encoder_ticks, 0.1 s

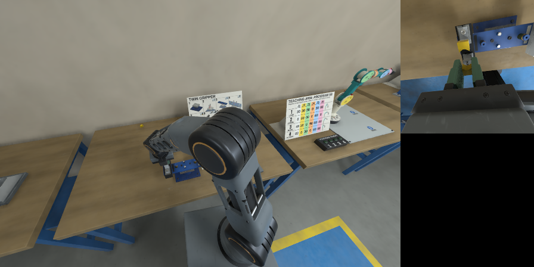R joints -40 18 115 -11 37 42, 407 262 196, 21 2 -98, 11 -99 0, 19. Torso joints 585. Base. Head -10 46. Camera 20 153 763, 68 -12 -72, -17 -98 0
1593,2256,3358,1920,2470,2525,19,585,0,0,2048,1934,2572

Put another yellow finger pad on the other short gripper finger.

1596,2264,3353,1921,2466,2517,0,585,0,0,2048,1936,2572
